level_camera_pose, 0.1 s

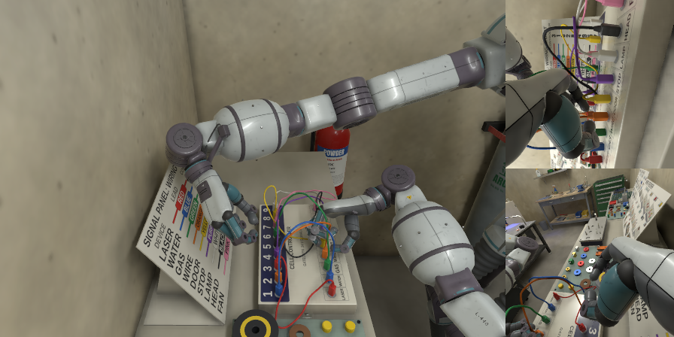R -11 550 565, 68 73 -2, -7 3 -100, 8, tips 24 38 133, 26 79 136, 9 54 93. L 164 683 626, -41 60 -69, 90 17 -39, 9, tips 25 -38 133, 26 -81 135, 8 -54 93. Base. Camera 761, -2 56 83, 100 3 0
R497637391568573498493503400008t500500500i500500500m500500500 L541671406459560431590517461009t500500500i500500500m500500500 B500500500

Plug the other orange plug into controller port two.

R496638399566575495490502401008m500500499 L541662407456560433589516457008t499499500i500502500m500500499
